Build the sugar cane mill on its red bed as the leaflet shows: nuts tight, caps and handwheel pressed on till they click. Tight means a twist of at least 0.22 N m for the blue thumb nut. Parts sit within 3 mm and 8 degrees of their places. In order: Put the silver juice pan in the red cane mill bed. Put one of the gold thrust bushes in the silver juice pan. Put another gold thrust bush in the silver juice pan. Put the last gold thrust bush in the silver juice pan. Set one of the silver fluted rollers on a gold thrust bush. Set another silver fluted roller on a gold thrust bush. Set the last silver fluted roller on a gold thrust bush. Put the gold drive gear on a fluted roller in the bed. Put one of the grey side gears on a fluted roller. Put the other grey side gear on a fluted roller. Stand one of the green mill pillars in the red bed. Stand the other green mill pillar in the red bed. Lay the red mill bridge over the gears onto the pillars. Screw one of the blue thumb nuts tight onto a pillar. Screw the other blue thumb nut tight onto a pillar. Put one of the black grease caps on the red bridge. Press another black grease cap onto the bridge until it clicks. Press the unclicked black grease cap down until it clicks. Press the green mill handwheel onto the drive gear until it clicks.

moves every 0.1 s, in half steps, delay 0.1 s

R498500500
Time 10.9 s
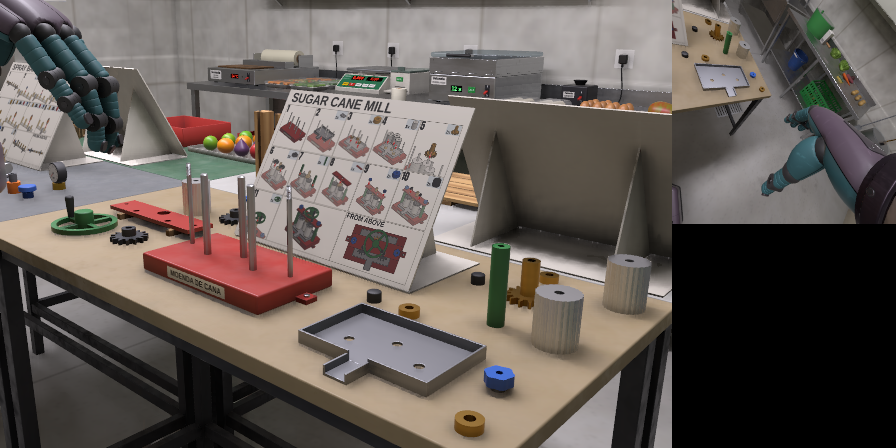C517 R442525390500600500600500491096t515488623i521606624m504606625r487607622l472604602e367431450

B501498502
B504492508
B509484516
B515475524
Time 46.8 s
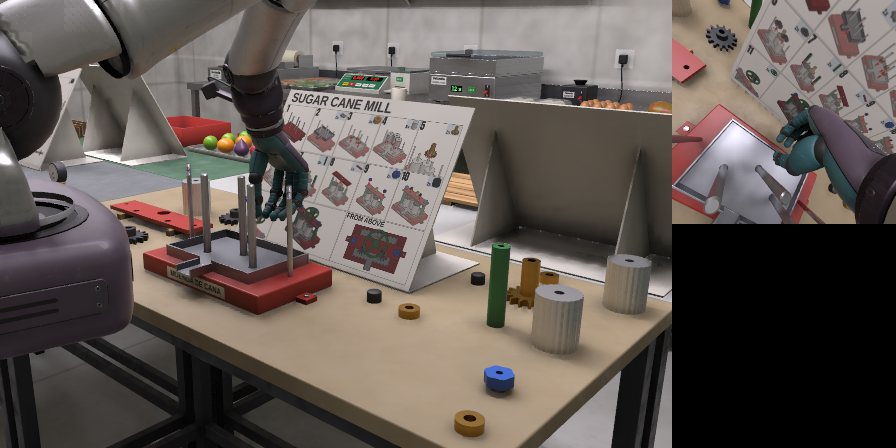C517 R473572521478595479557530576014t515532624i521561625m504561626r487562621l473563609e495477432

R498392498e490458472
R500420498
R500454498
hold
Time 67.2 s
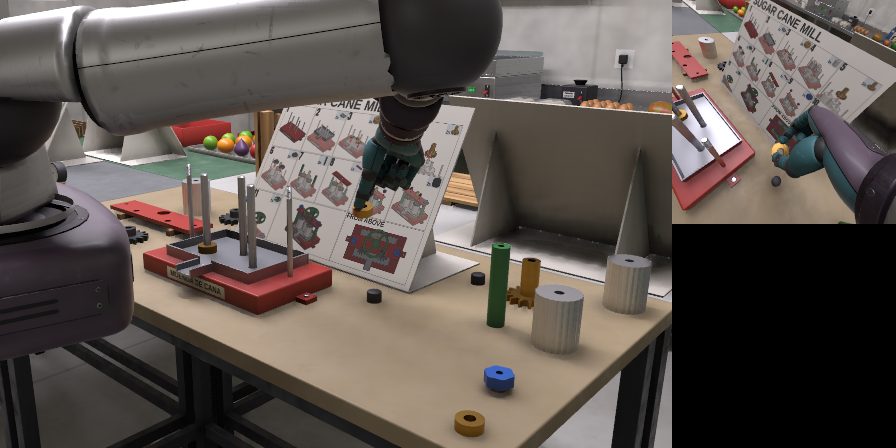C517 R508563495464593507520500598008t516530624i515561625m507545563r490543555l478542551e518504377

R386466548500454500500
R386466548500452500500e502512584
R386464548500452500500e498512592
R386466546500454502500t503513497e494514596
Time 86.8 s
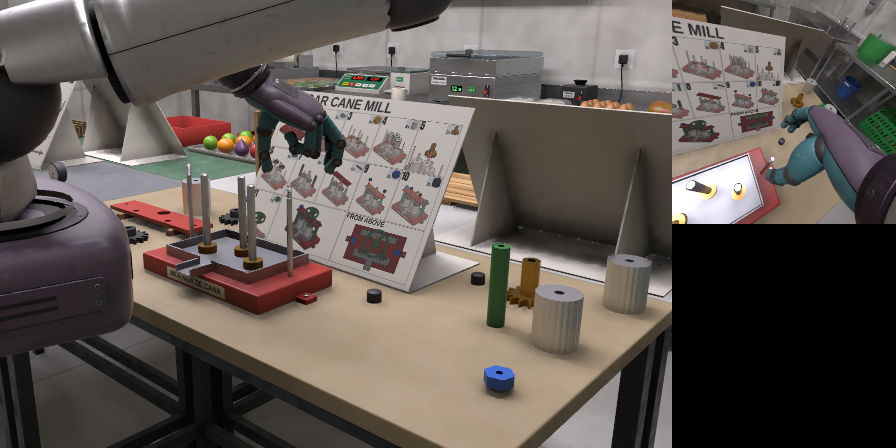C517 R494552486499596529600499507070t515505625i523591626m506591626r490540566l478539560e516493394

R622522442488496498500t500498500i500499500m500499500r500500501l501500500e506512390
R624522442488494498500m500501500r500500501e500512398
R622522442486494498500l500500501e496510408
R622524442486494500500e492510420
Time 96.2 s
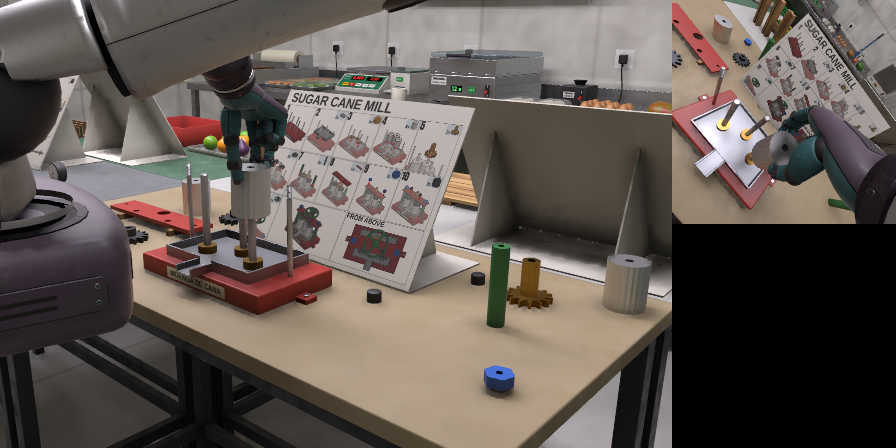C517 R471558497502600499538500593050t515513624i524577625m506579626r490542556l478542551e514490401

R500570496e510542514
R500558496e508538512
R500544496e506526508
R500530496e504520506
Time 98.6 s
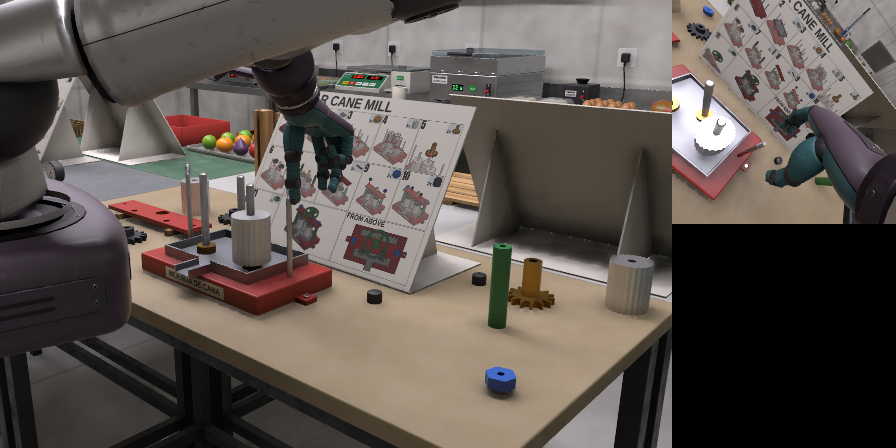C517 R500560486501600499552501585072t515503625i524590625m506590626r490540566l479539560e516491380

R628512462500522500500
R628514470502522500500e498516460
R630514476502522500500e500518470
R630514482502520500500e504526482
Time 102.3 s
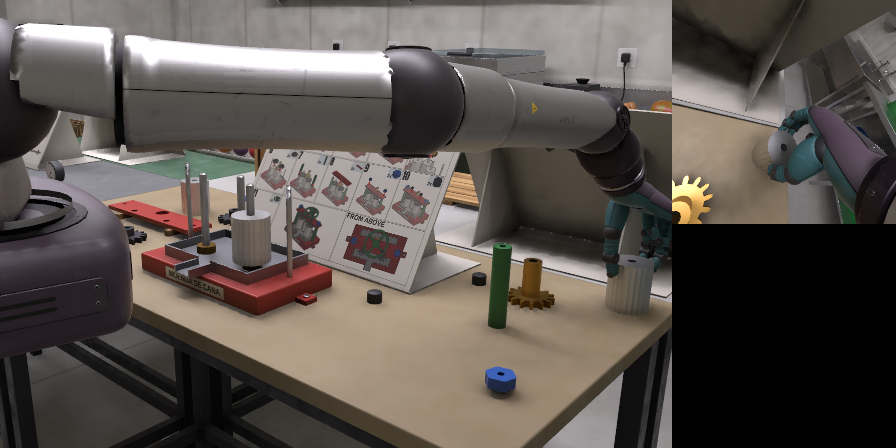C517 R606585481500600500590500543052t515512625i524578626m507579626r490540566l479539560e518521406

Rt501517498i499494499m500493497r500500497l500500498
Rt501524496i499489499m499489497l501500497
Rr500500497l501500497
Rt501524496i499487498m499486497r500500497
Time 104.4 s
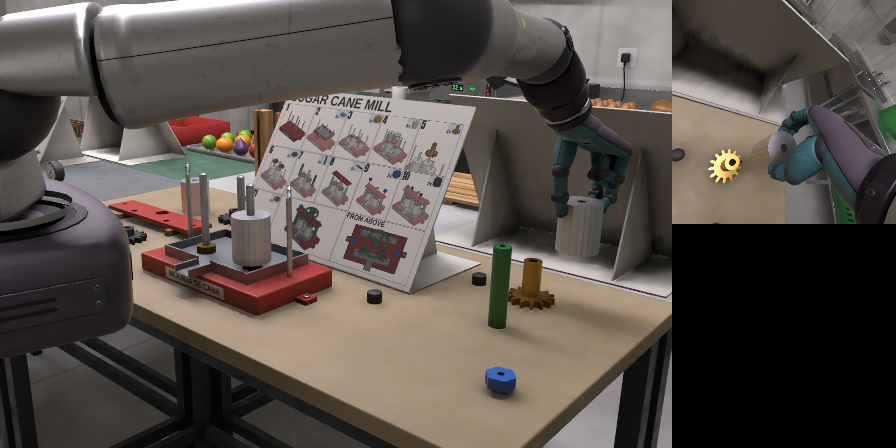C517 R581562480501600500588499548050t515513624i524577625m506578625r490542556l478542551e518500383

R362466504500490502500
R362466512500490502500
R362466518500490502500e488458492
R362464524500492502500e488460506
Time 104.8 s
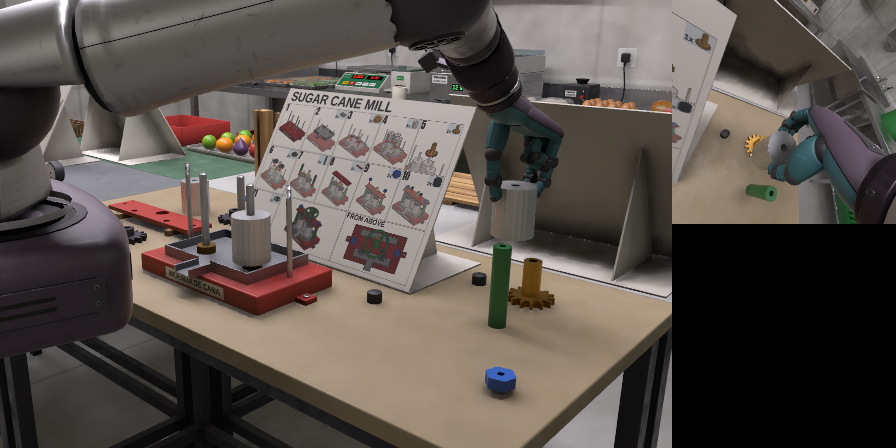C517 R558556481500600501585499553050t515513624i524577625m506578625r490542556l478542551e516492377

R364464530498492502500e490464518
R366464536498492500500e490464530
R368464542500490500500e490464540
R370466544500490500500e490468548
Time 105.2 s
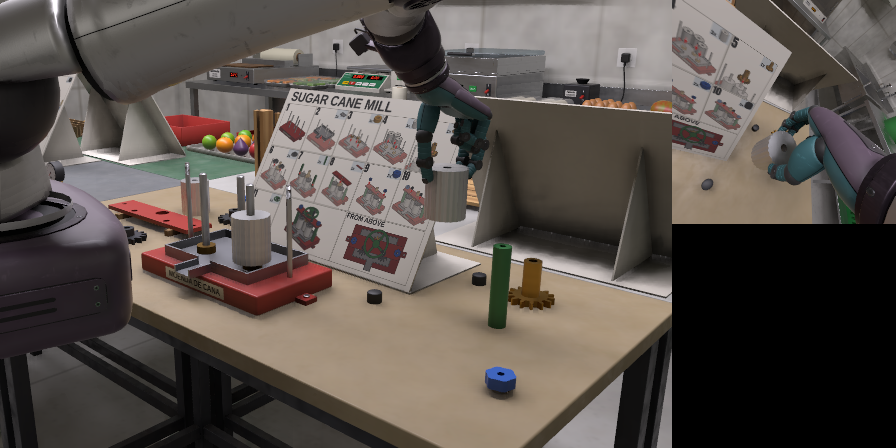C517 R535551486500600500583500556050t516513624i524577625m506578625r490542556l478542551e514486381

R370464544500490502500e490470554
R370466544500492502500t500524495r500501500e488472562
R370464544500492502500e484472566
R370466544500492500500e482472572
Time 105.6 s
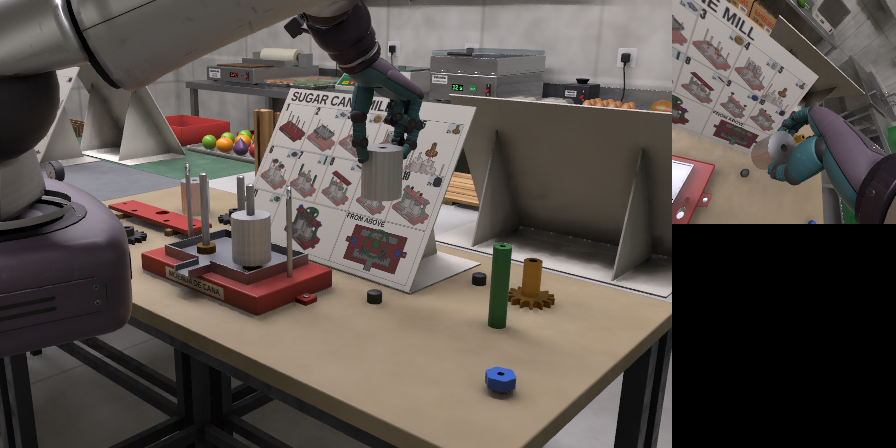C517 R514546494500600500579500561050t515513624i524577625m506578625r490542556l478542551e512481391

R372464546500490500500e478472576
R370466544500490500500e474474580
R372466544500492500500e470476584
R372470542500492500500e466480586
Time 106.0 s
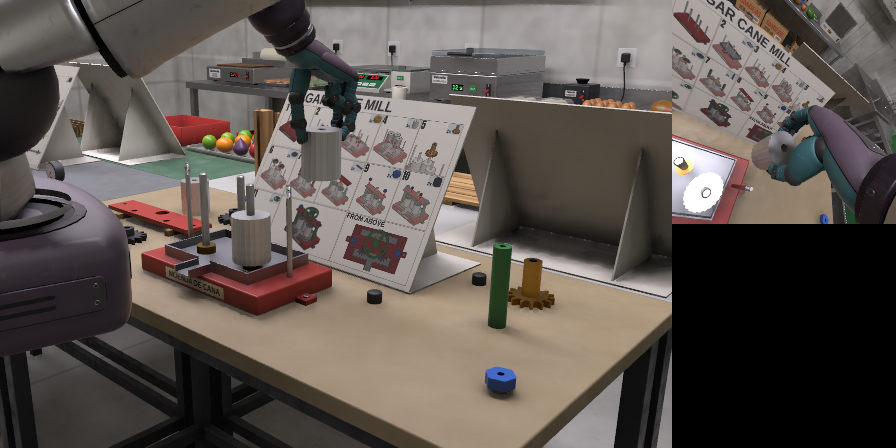C517 R492541502500600500576500565050t515513624i524577625m506578626r490543556l478542551e508476404

R376476542500492500500e464484588
R390494536500492502500
R412510530500494502500
R442522518
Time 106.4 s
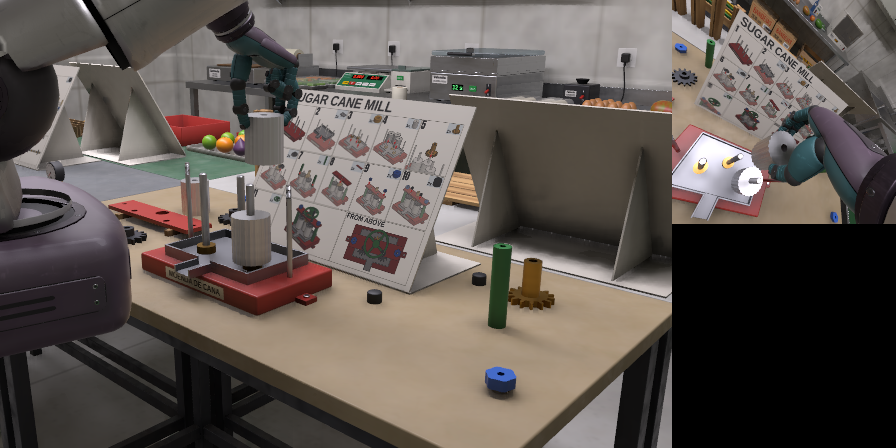C517 R472538510500600500573500568050t515513624i524577625m506578626r490543556l478542551e503474417

R468526508500498500500
R486518500
hold
hold
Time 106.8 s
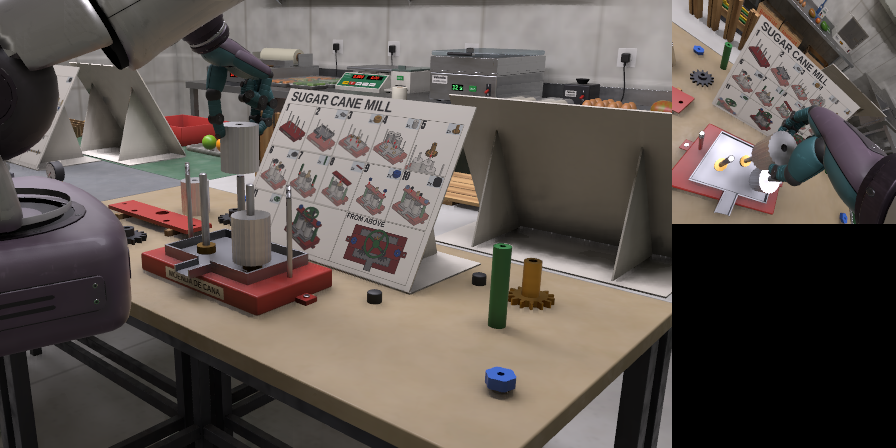C517 R466543512500600500572500569050t515513624i524577625m506578626r490543556l478542551e501475421

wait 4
R502496496
hold
hold
hold
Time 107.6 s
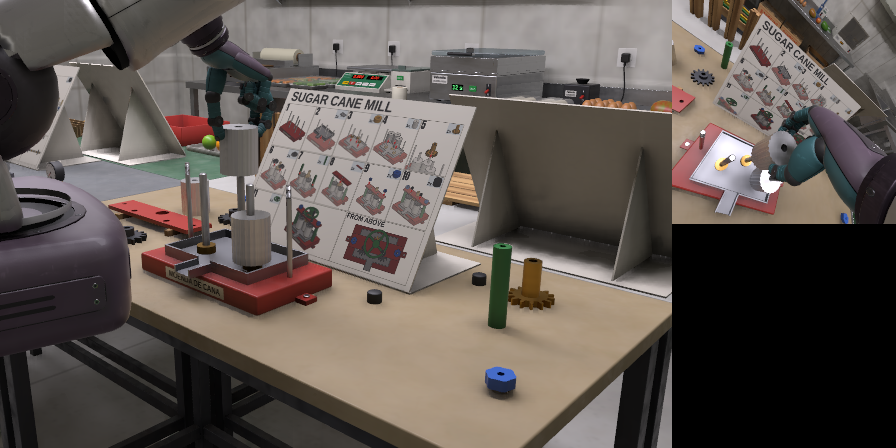C517 R466543512500600500572500569050t515513624i524577625m506578626r490543556l478542551e501475421

hold
R498496498500500498500
R500500500
R500506500
R500514498e502514508
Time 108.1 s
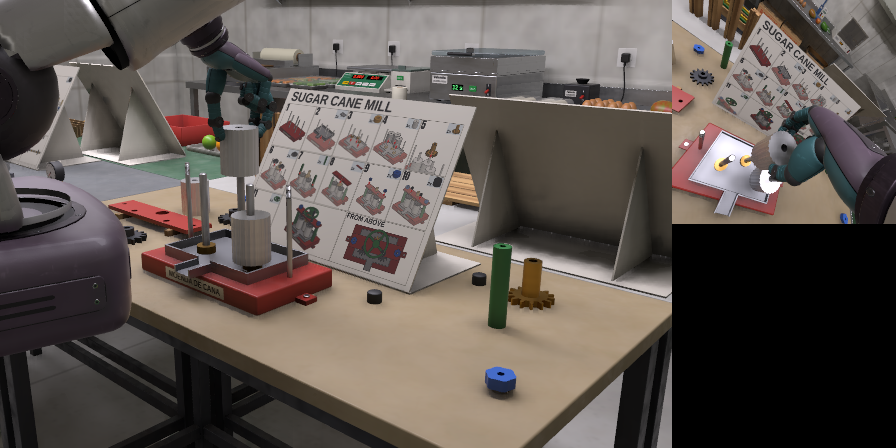C517 R466544512501600500572500569050t515513624i524577625m506578626r490543556l478542551e501475422

R498522496
R498530496
R498544496
R500558498e506528518
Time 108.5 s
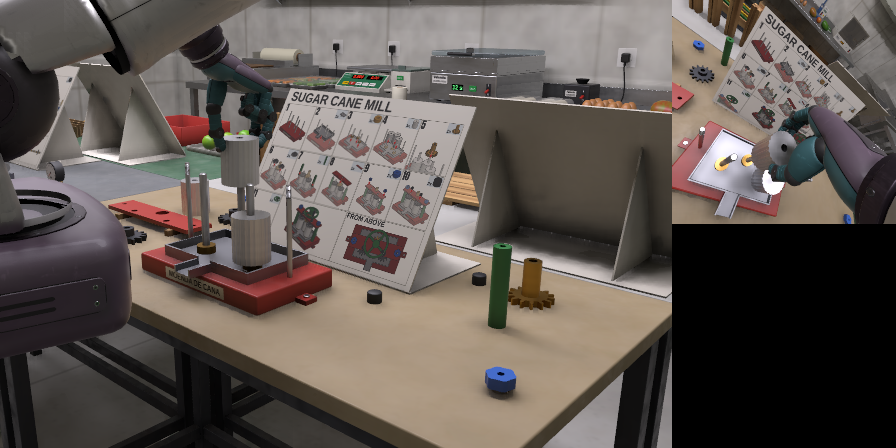C517 R466549512501600500572500569050t515513624i524577625m506578626r490543556l478542551e502478423

R500570498e508538522
R500576498e508540522
R500574496e506540522
R500568496e504536520
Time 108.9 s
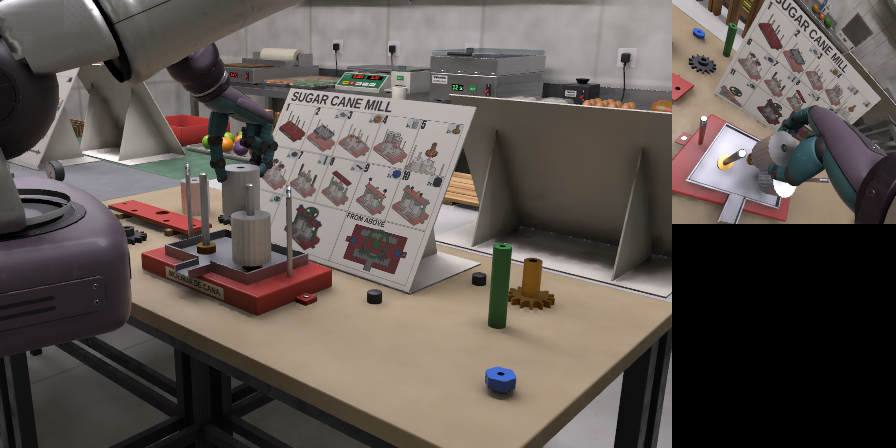C517 R466562512501600500572500569050t515513624i524577625m506578626r490543556l478542551e503484427

R500556496e502530518
R500544496e500522514
R500530496e500518510
R500524496t501519498i499491499m500491498e500516508
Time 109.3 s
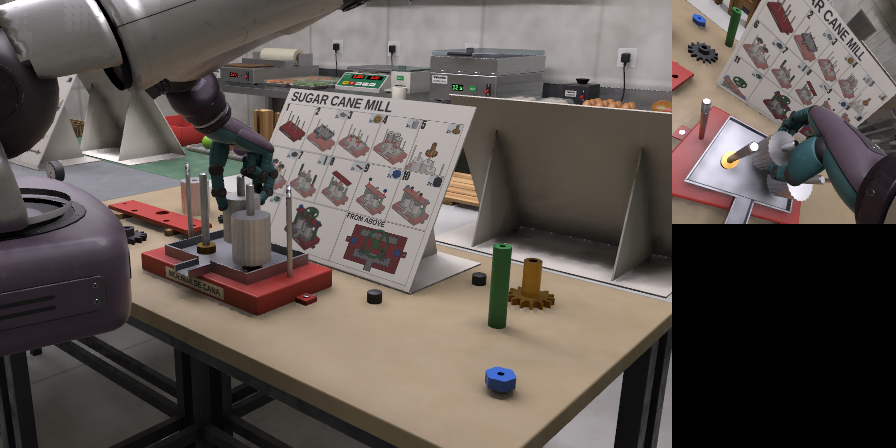C517 R466571512501600500572500569050t515513624i524577625m506578626r490543556l478542551e504489429

R500514496t500506500i500497500m500497500e500512506
R500508496t500499500i500501500m500501500
Rt500497500i500503500m500503500
Rt500496500i500505500m500505500
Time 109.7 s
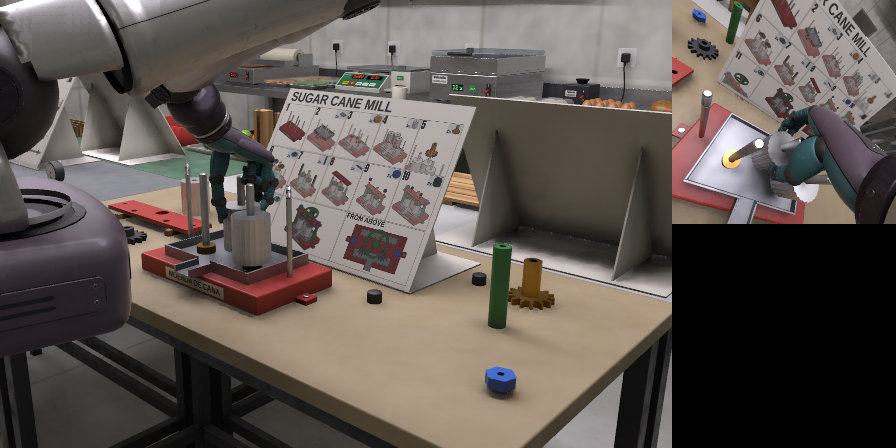C517 R466573512501600500572500569054t515511624i524579625m506580626r490543556l478542551e504490430

Rt500492500i499511500m500511500r500499502l501498502
Rt500494500i499509500m500508500r500498506l500498505
Rt500497500i500505500r500499504l500499504
Rm500500499r500499503l500499503
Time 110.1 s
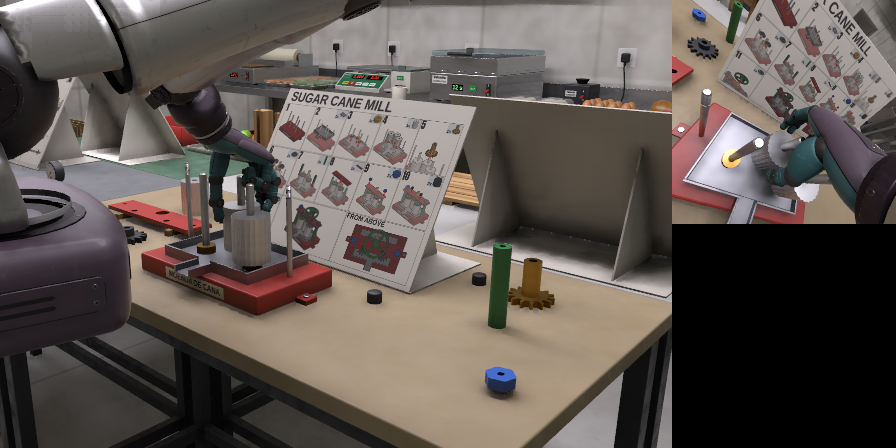C517 R466573512501600500572500569070t515504624i523589626m506589626r490541561l478540555e504490430

R498490498t500501500r500500502l500500502
R498476498
R500456498r500500502l500500502
R500436498r500500502e496468484
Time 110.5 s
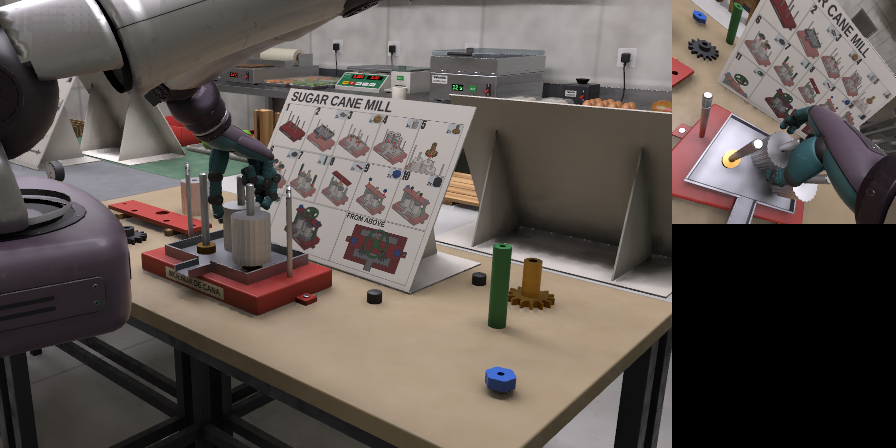C517 R466570512501600500572500569069t515505624i524589626m506588625r490541563l478540557e503488429

R500418496l501500502e496462478
R500406498r500500502e494460478
R500406498e492458478
R498416498e490460480
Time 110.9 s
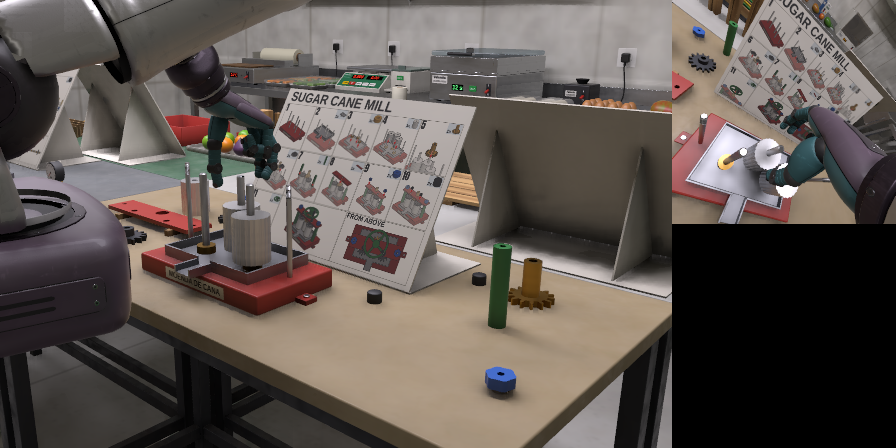C517 R466556512501600500572500569069t515505624i524588626m506588625r490541565l479540559e503482425

R498438496e492470486
R500464496e496484492
R500484496e498494498
Re498500502
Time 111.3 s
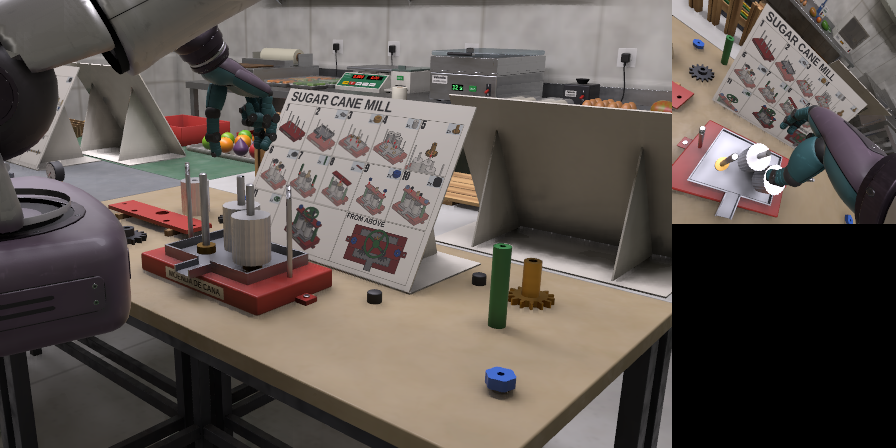C517 R466548512501600500572500569069t515505624i524588626m506588625r490541565l479540559e502478423

hold
hold
B500503500
B499512500
B498525500
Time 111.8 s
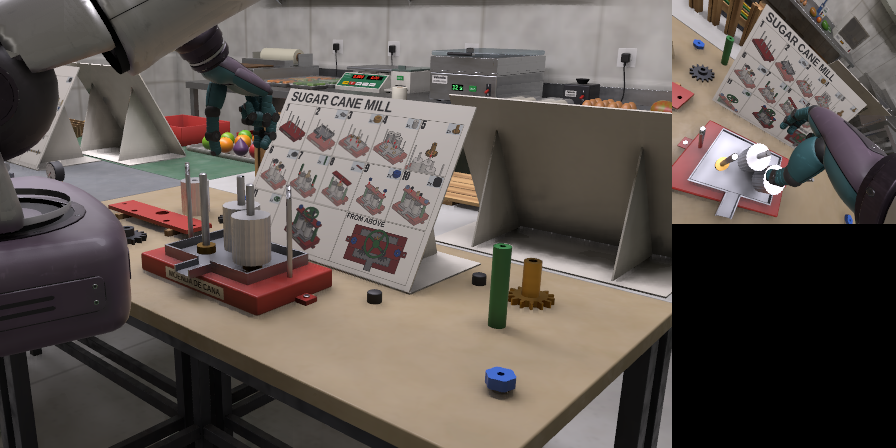C517 R466548513500600500572500569069t515505624i524588626m506588625r490541565l479540559e501478424

B498539500
B497550500
B497558500
B496562499
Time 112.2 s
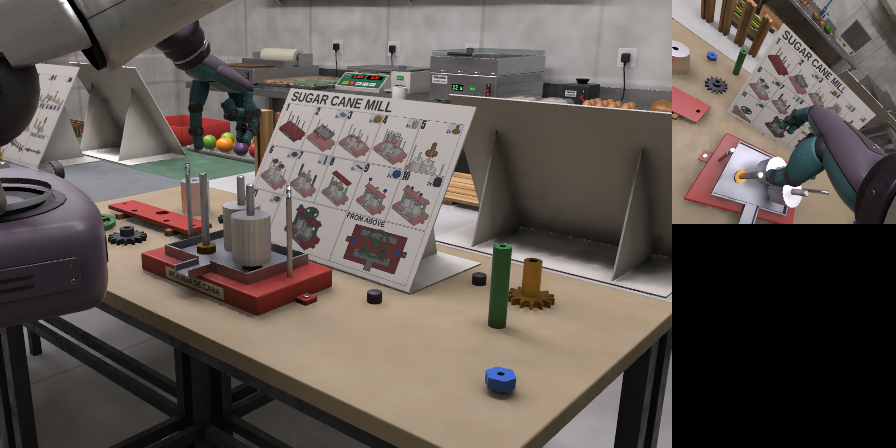C517 R454548528500600500572500569069t515505624i524588626m506588625r490541565l479540559e489478439

B496563499
B496561500
B496555500
B497546500
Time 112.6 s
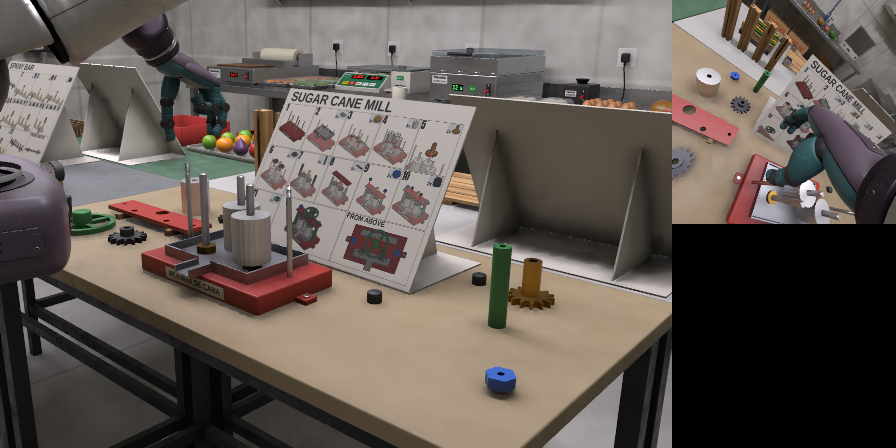C517 R439548549501600500572500569069t515505624i524588626m506588625r490541565l479540559e474478459

B498535500
R502496494 B499523500
hold
hold
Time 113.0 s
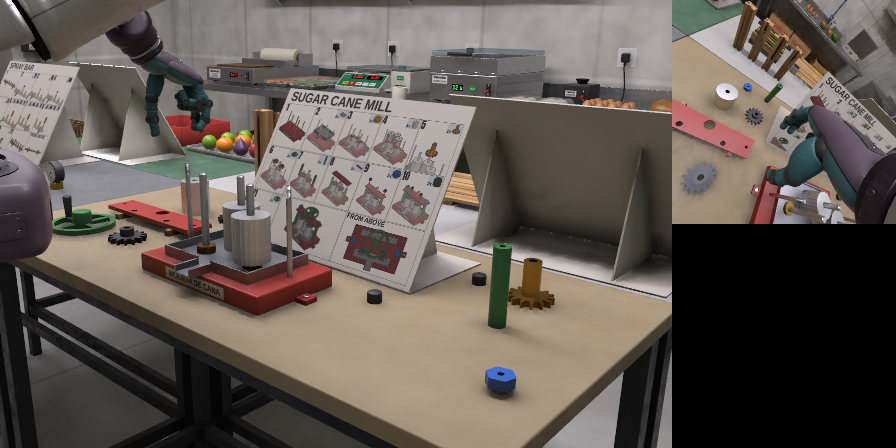C517 R433548557501600500573500569069t515505624i524588626m506588625r490541565l479540559e468477467

hold
hold
hold
hold
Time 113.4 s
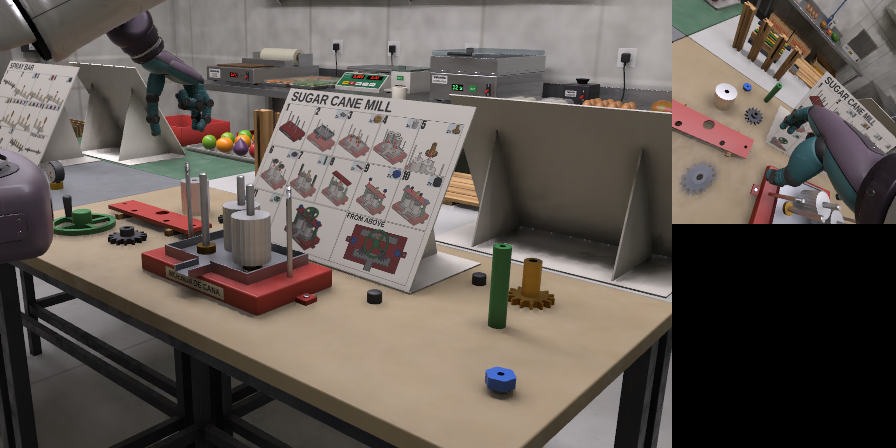C517 R433548556501600500572500569069t515505624i524588626m506588625r490541565l479540559e468478467

hold
hold
R498492510500494500500
R496490526500488500500t500499500i500502500m500502500
R494502554500480500500
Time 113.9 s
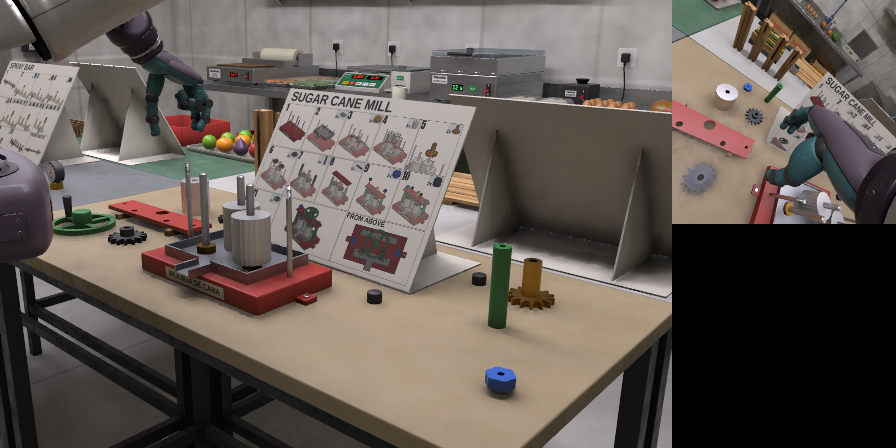C517 R433548557501600500571500570069t515505624i524589626m506588625r490541565l479540559e468478468

R492522578500476500500e492538548
R492544600502474500500t500499500e488556564
R490558612502474500500e482566574
R490564616502472500500e476570576
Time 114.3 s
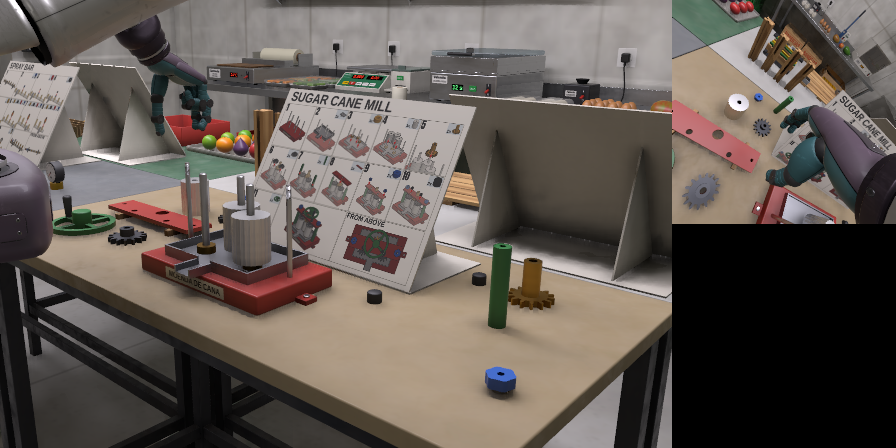C517 R432552571500600499561500579071t515504624i524590626m506590625r490541565l479540559e466485478

R488566616502472500500e470574576
R488568614502472500500e464574574
R490570610502474500500e458576572
R492566598502476500500e458568562
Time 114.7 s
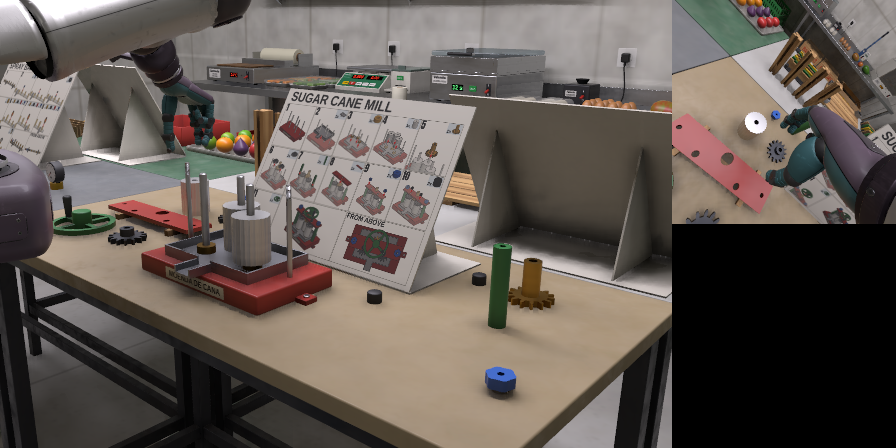C517 R430563591500600499548501588072t515504624i524590626m506590625r490541565l479540559e460497490

R492560582502478500500e462564550
R494550558504480500500
R496540536502484500500
R498524516
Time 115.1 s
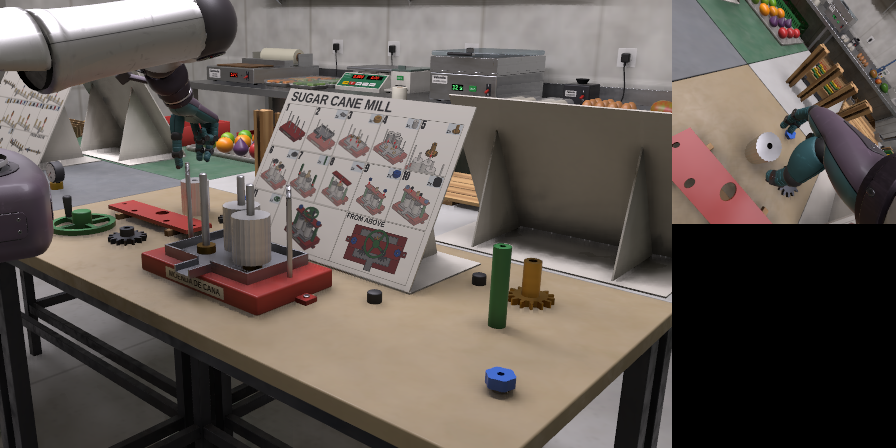C517 R429574605500600499536501593072t515504624i524590626m506590625r490541565l479540559e455507497

R500510504502496500500
hold
hold
hold
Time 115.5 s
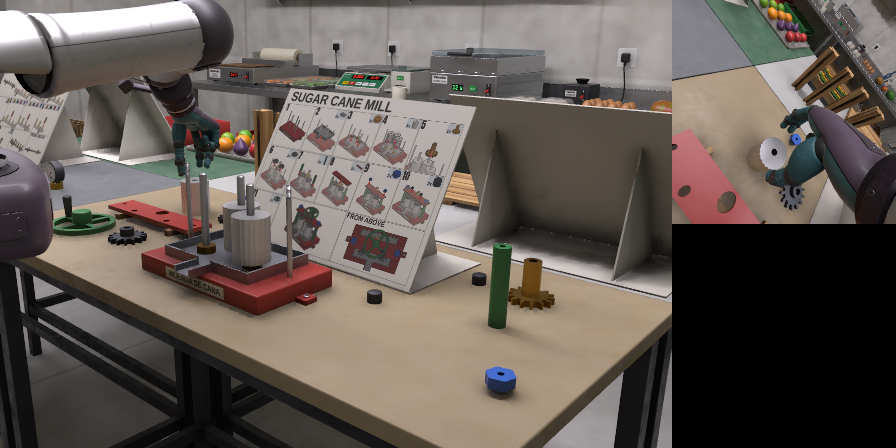C517 R429576607500600500533500594072t515504624i524590626m506590625r490541565l479540559e455508498

hold
R500518496
R502536494
R502550494
R502544496t500506500i500495500m500494500
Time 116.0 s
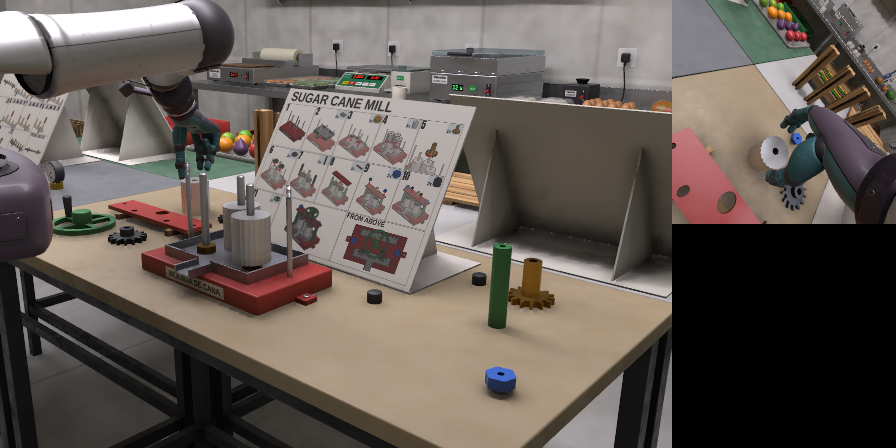C517 R429580606500600500533500594072t515504624i524590626m506590625r490541565l479540559e455510498

R502530496t500512500i500489500m500488500
Ri500489500m500488500e500520502
R500502498t500511500i500489500m500488500
Rt500501500i500501500m500501500
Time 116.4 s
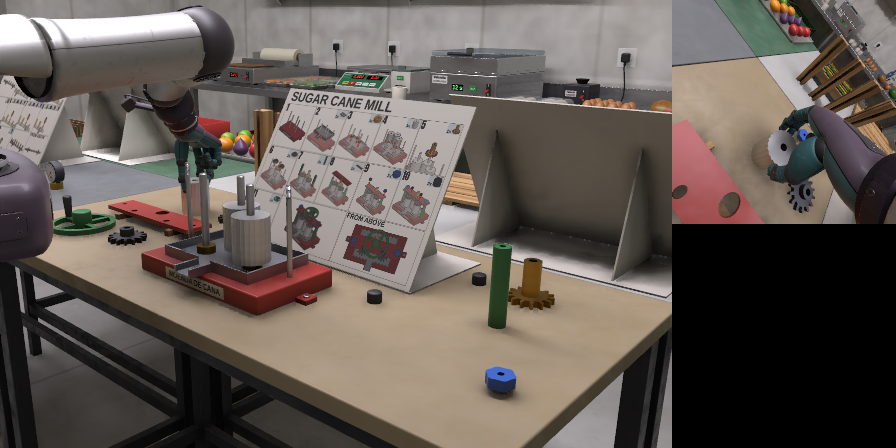C517 R429585606500600500533500594053t515512625i524580626m506580625r490541565l479540559e455512498

Rt501509499i499498499m500498499r500500499l500500499
Rt501519497i499495499m500494498r500500497l500500497
Rt502523497i499491499m500490498
Rt501521497i499491499r500500497
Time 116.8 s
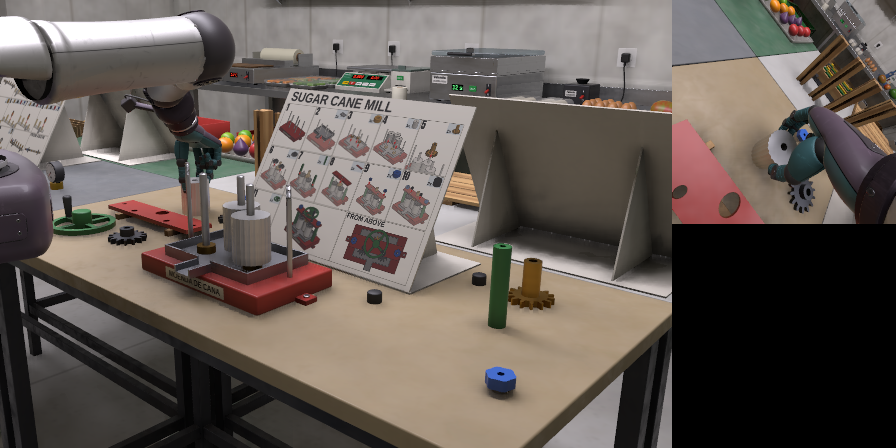C517 R429585606500600500533500594051t515514624i524580625m506580625r490541563l479540557e455513498

Rt501523496i499487498m499487497r500500497l501501498
Rl501501498
R500492496r500500497l501501498
R500478494t502524496l500500498
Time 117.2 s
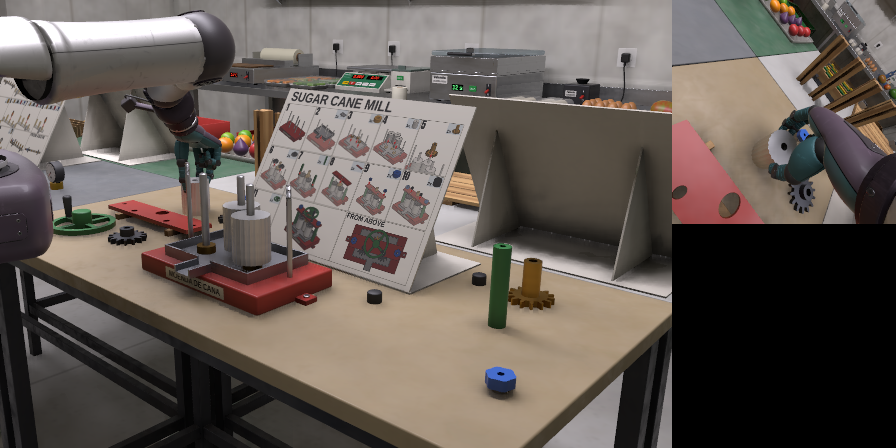C517 R429585606500600500533500594050t515514624i524579625m506579625r491541560l479541554e455513498

R502456484r499501497l500500498
R506430468
R512414444500498500500l500501498
R518406420500496502500e554438436
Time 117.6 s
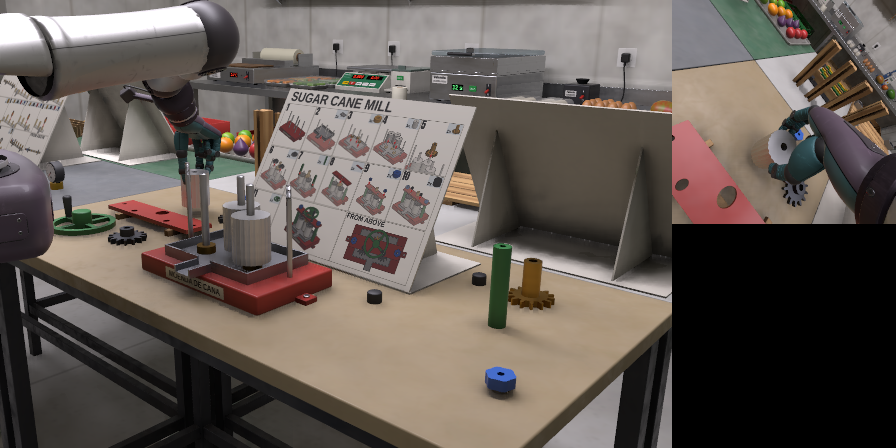C517 R430576602500600500533500594050t515514625i524579625m506579625r490541557l479541552e458506494

R524410400t501524495r500501499l500501499e562440420
R526418386500496500500e564442406
R528428378500496500500e560444398
R528432376498496500500e554446392
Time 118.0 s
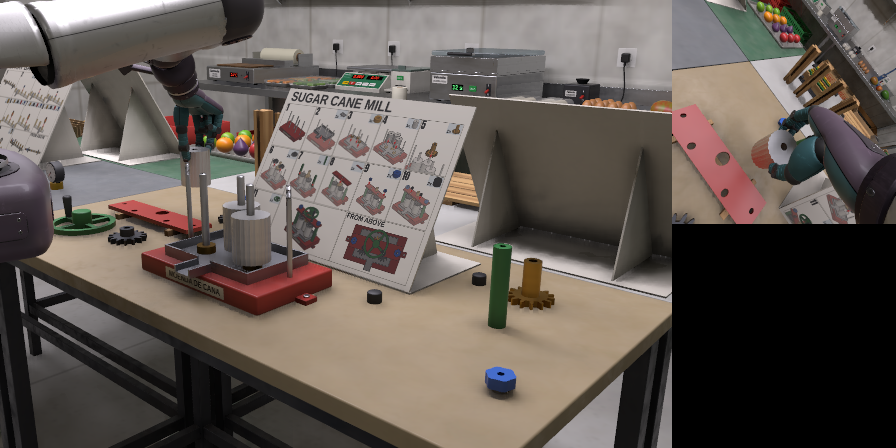C517 R435563585500600501531499595050t515514624i524579625m505579625r490542556l478542551e469496479

R530434374498496500500e548448386
R528434374498496500500e540450382
R528434374500496500500e532452376
R528434374498496500500e526458372
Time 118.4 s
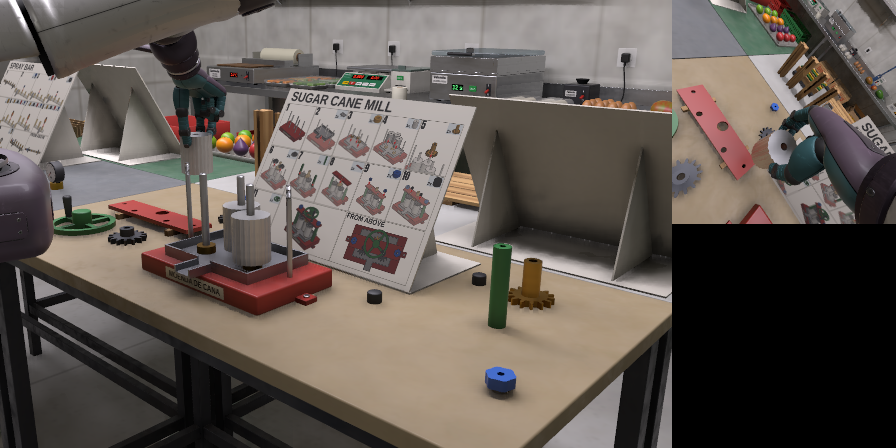C517 R440552564500600501529499596050t515514624i524579625m505579625r490542556l478542551e476487459

R530434376498494502500
R530434376
R530434376500496502500e504474360
R528436374500496500500e498484356
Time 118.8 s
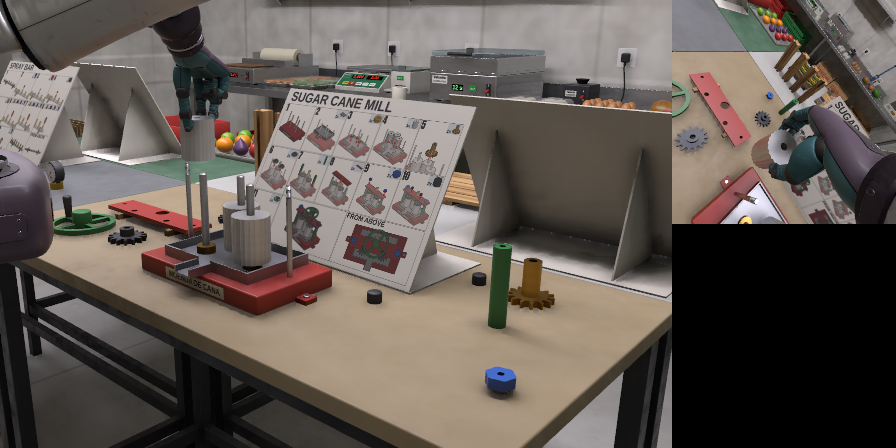C517 R445542543500600500526500596050t515514624i524579625m505579625r490542556l478542551e479481436

R528444374500496500500e494500356
R530460376498494500500e488512358
R526486390e488524374
R520518414
